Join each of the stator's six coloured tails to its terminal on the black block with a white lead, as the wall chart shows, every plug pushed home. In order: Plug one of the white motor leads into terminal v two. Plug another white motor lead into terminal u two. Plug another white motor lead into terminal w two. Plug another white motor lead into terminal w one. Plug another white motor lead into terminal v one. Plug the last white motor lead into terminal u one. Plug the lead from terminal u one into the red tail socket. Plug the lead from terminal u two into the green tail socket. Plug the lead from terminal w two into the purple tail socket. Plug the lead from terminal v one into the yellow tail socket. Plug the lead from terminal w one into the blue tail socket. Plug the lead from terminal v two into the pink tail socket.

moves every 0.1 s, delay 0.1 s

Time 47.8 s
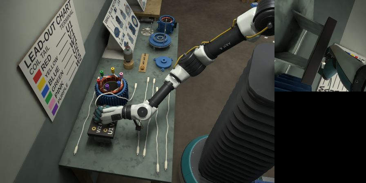C550 R448697390427522565432491427000t515535605i519556608m507545563r490543556l478542551e556656423

R501499499
R501498499
R501495499
R501492499
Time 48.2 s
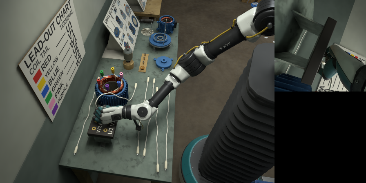C550 R449697390427522565432491427000t516535606i519555608m507545563r490543556l478542551e556656423

R501489499t504509495i502491495
R501489499t502506497i501494497m500500499
R501489499t501505498i500495497
R501491500t501505498
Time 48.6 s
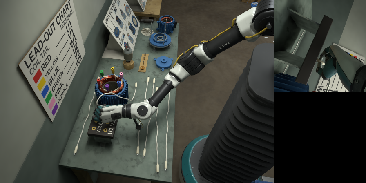C550 R449694389427522565432491427000t519535606i519556608m507545563r490543556l478542551e555655425

R501492500i501495497
hold
R501496499
hold
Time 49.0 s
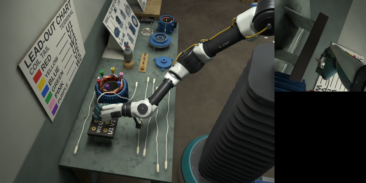C550 R449692389427522565432491427001t519535606i518556609m507545562r490543556l478542551e555654426

hold
hold
R501498500500500499500
R501499500501500499500
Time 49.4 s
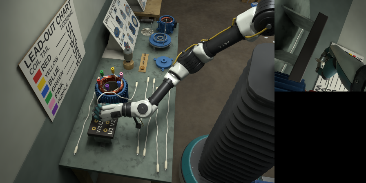C550 R449692389427522565432491427001t519535606i518556609m507545562r490543556l478542551e555654426

R500499499502500498500
R500500499503500496500
R500500500503500495500
R501500500503500495500
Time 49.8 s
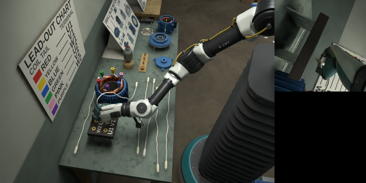C550 R448692389428523566432496427001t519535606i518556609m507545562r490543556l478542551e555654426

R501500501504500495500
R500500500504500495500
R500500500503500496500
R501501499502500497500
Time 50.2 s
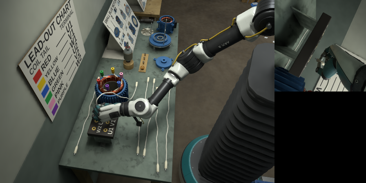C550 R448693390430525567432504427001t519535606i518556609m507545562r490543556l478542551e554654426

R501503500502500498500
R501504500
hold
R501501500t499505498i501494497
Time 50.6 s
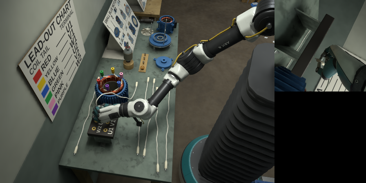C550 R448695390431525567432507427001t519535606i518556609m507545562r490543556l478542551e554654425

hold
hold
hold
hold
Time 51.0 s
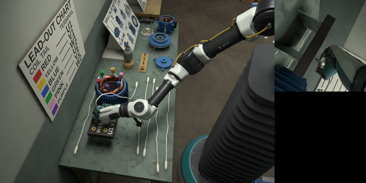C550 R448696390431525567432507427001t518535606i518556609m507545562r490543556l478542551e555655425

hold
hold
R501497500
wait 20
R500498499
R499499498
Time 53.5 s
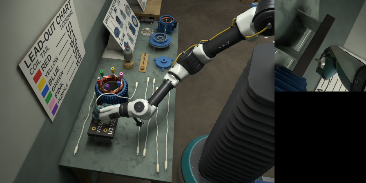C550 R448695390431525567432507427001t518535606i518556609m507545562r490543556l478542551e555655425

hold
hold
R501499500
R501500500
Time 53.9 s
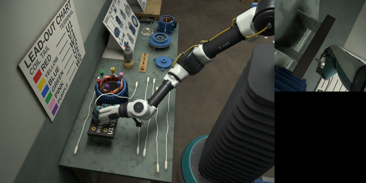C550 R448696390431525567432507427001t518535606i518556609m507545562r490543556l478542551e554655424

R501500500
R501500500
R501500500
R501500500
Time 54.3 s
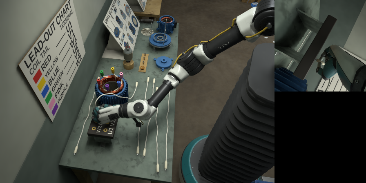C550 R448696390431525567432507427001t518535606i518556609m507545562r490543556l478542551e555655424

R501500499
hold
hold
R501500500
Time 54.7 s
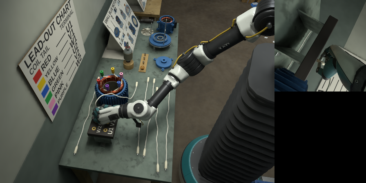C550 R447697390431525567432507427001t518535606i519556608m507545562r490543556l478542551e555655423

hold
hold
Ri502493496
Rt501507497i502492495
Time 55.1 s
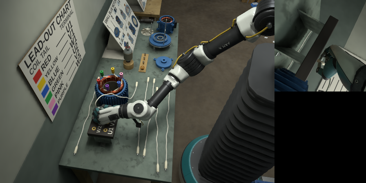C550 R447697390431525567432507427001t517535606i519556608m507545562r490543556l478542551e555655423

Rt501508496i502491494
Rt501509496i501490494
Rt501510495i501489492
hold
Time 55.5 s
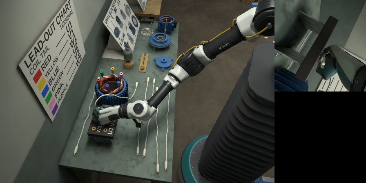C550 R447697390431525567432507427000t517535606i519555608m507545562r490543556l478542551e555655423

Ri501489493
Rt501510495i499488492
R503500501i497487491
R504500501t502509495
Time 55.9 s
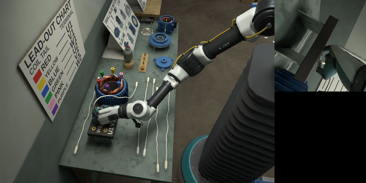C550 R447697389430525567432507427000t518536605i525556609m507545562r490543556l478542551e554655423

R503500501
hold
R501500500
R501501500
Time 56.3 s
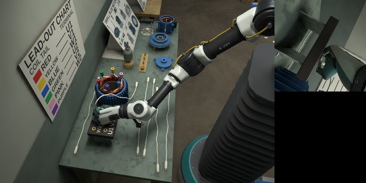C550 R448697390430525567432507427000t517535605i521556609m507545562r490543556l478542551e555655423

hold
hold
hold
hold
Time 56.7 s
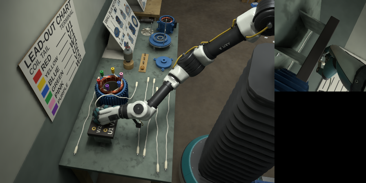C550 R447698390430525567432507427000t517535605i521556608m507545562r490543556l478542551e555655423

hold
Rt503510496
R502501500
hold
R502502500
R503502500
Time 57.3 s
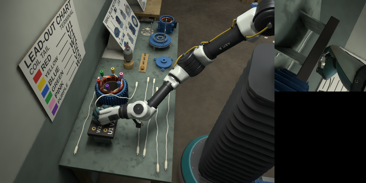C550 R447698390430525567432507427000t517535606i521556608m507545562r490543556l478542551e555655422

R503503500
R503503500
R503503500
R503503500
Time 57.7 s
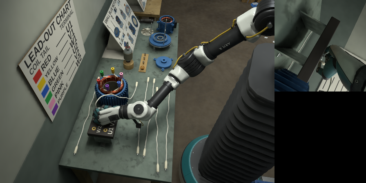C550 R447698390430525567432507427000t517535606i521556608m507545562r490543556l478542551e555655422

R502504500
Rt504510496
hold
hold
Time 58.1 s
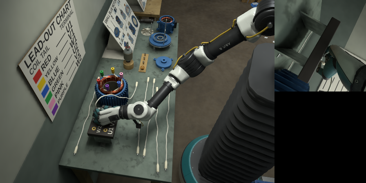C550 R448698390430525567432507427000t517535606i521556608m507545562r490543556l478542551e555656422

hold
hold
R503503500
hold
R503504500
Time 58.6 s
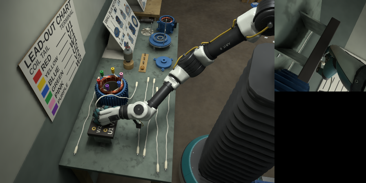C550 R448698389430525567432507427000t517535606i521556608m507545562r490543556l478542551e555656422

hold
R503504500
R503505500
Rt505510495
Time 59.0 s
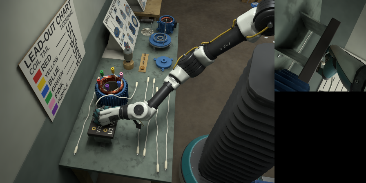C550 R448699389430525567432507427000t517535606i521556608m507545562r490543556l478542551e555656422

R503505500
hold
R503505500
hold
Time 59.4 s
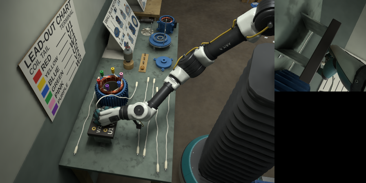C550 R448699389430525567432507427000t519535606i520556608m507545562r490543556l478542551e555656421

hold
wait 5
Rt504517491i502483487m500500501l500500501
Rt504521487i503479483
Rt505521487
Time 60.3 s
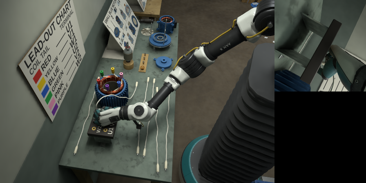C550 R448700389430525567432507427000t519535606i520556608m507545562r490543556l478542551e555656421

R502503500t505522486i505479484l501500500
hold
R502503499
R502503499
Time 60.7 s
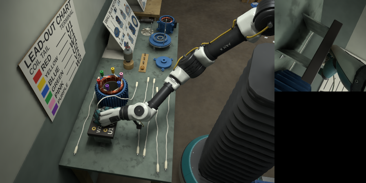C550 R448700389430525567432507427000t519535606i519555608m507545563r490543556l478542551e555656421

hold
R502503500
hold
R502503499
R502504499
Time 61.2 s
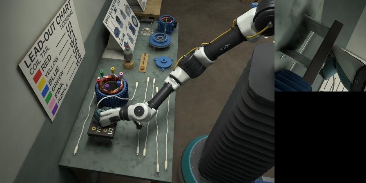C550 R448701389430525567432507427000t519535606i519555608m507545563r490543556l478542551e555656421

hold
R502504500
hold
hold
hold
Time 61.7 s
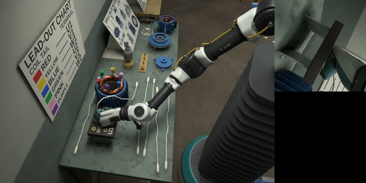C550 R448701389430525567432507427000t519535606i519555608m507545563r490543556l478542551e555656420

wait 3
R502505499
hold
R503506499
hold
R503507499
hold
Rt502522486
hold
hold
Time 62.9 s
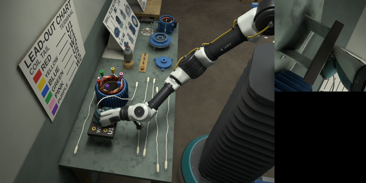C550 R448701389430525567432506427000t518536606i519555608m507545563r490543556l478542551e555656420

hold
R502505499
R502503499
R502501499
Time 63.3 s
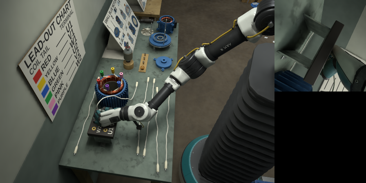C550 R448701389430525567432506427000t518536606i519555609m507545563r490543556l478542551e555656420

R502499500
R501498500
R501496499
R501495499
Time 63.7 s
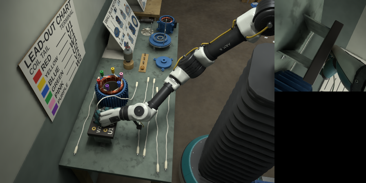C550 R448701389431526567432507427000t518536606i519556609m507545563r490543556l478542551e555656421

R501495499
hold
hold
hold
Rt501512494i503488493
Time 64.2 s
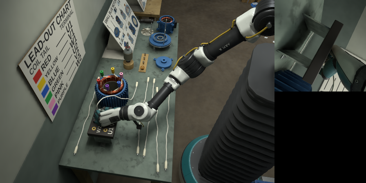C550 R448701389431525567432507427000t519536606i519555609m507545563r490543556l478542551e555656421

Rt499500500i500499500
Rt500498500i500502500
Rt500496500i500504500
R502496499t499491501i499512499m500499503r500499502l500499501
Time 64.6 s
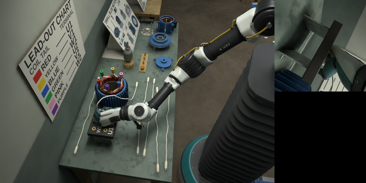C550 R448700389430525567432507427001t519534607i518556609m507545563r490543556l478542551e556656421

R504495497t498489501m500499507r500500504l500498504
R507492494t498496499i499506499m500498507r500499504l500499503
R510490491t499501499m500500506l501499505
R512489490i500499500m500500504r500497504
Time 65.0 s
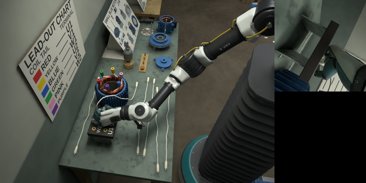C550 R449698388430525567432507427016t518524607i517568608m507543569r490542560l478540554e556656422

R512488489m500500503r500498504l500499504
R512486489t500501500r500499504l500500502
R512485490
R511484491l500500501
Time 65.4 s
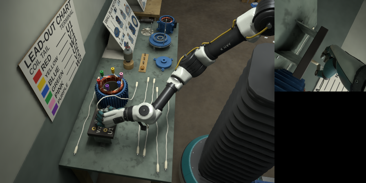C550 R453694384430525567432507427013t517527607i517567608m507543574r490540564l479539559e557657423

R509484492
R508484493
R507486495
R505490496
